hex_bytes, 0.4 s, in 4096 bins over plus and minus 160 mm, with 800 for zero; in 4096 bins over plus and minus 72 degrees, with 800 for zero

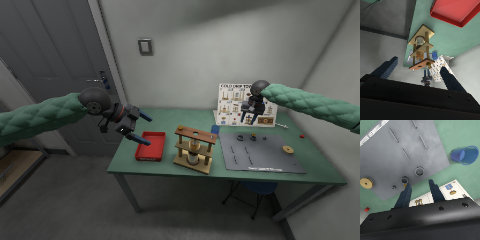R 396 525 622, 0 100 0, -93 0 36, 45. L -128 385 400, 64 75 17, -9 -15 99, 109. Base. Camera 689, 0 64 77, 100 0 0

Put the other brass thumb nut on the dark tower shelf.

6345969AD7F68017E098180080080080080080001F800800800
